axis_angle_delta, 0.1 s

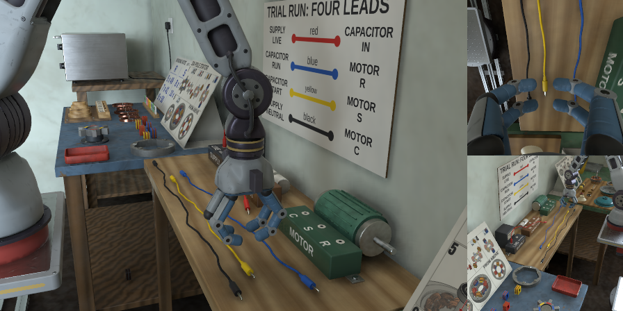R 685 -117 56, 0 0 -100, 100 4 0, 22, tips 18 -19 131, 18 19 131, -18 20 131, -18 -19 131. Base. Camera 448 -727 404, 32 90 -29, 94 -34 0

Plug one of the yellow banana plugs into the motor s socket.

position: -0.1 0.5 -2.8; gripper: 2.2; thumb: 0.0 0.0 0.0; index: 0.0 0.0 0.0; middle: 0.0 0.0 0.0; ring: 0.0 0.0 0.0
base: 0.0 0.0 0.0
